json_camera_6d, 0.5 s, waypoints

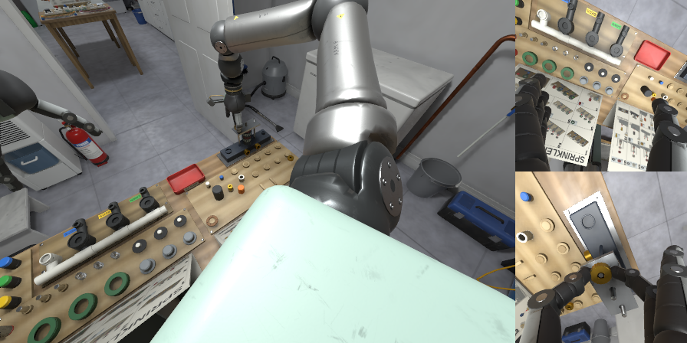R -82 -184 753, 0 62 79, -29 -75 59, 21, tips 0 -20 145, 23 84 143, 0 18 145, -23 81 144. L -388 -39 356, 0 62 79, 54 -66 52, 126, tips 0 76 145, 23 -74 147, 0 -74 147, -23 -74 147. Camera 621, 0 -62 -79
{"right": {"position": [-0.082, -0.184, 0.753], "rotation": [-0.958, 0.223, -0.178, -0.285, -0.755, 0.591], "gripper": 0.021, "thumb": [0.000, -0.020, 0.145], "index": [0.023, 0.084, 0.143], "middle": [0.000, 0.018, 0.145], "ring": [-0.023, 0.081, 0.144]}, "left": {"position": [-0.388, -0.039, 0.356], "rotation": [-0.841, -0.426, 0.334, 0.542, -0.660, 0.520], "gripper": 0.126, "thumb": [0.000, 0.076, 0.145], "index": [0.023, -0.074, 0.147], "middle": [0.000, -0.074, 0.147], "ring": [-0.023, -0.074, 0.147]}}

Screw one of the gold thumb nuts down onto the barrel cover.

{"right": {"position": [-0.082, -0.183, 0.754], "rotation": [-0.992, 0.095, -0.078, -0.123, -0.780, 0.613], "gripper": 0.006, "thumb": [0.000, -0.011, 0.141], "index": [0.023, 0.088, 0.139], "middle": [0.000, 0.003, 0.140], "ring": [-0.023, 0.080, 0.145]}, "left": {"position": [-0.388, -0.039, 0.357], "rotation": [-0.841, -0.426, 0.334, 0.542, -0.661, 0.520], "gripper": 0.126, "thumb": [0.000, 0.076, 0.145], "index": [0.023, -0.074, 0.147], "middle": [0.000, -0.074, 0.147], "ring": [-0.023, -0.074, 0.147]}}
